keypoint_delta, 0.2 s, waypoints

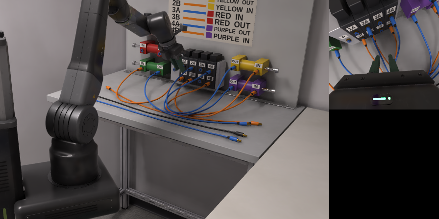R 78 430 1610, 39 87 31, 61 0 -79, 24. Base. Camera 565, 1 36 93, 100 -4 0

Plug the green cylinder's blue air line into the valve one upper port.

R529495461511501491504500486 B500500500
